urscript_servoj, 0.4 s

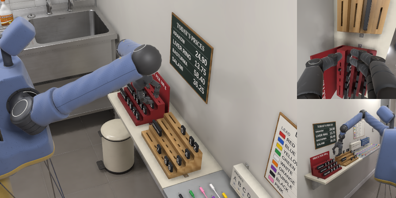R joints 124 26 -117 121 -68 -5 6, 742 -82 180, 42 -4 -91, -90 7 -42, 23, tips 0 -24 177, 15 21 178, -15 21 177. Torso joints 646. Base. Camera -110 -1680 1449, 38 72 -58, 89 -46 1
servoj([2.1635, 0.4608, -2.0478, 2.1137, -1.1905, -0.0822, 0.1067])
rq_move(217)
set_thumb([0.000, -0.024, 0.177])
set_index([0.015, 0.021, 0.178])
set_middle([-0.015, 0.021, 0.177])
set_torso([0.646])
set_base([0.000, 0.000, 0.0000])

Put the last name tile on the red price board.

servoj([2.1984, 0.6404, -2.0969, 2.2320, -1.1931, -0.1211, 0.0316])
set_middle([-0.015, 0.022, 0.178])
set_torso([0.644])
set_base([0.000, 0.000, 0.0007])
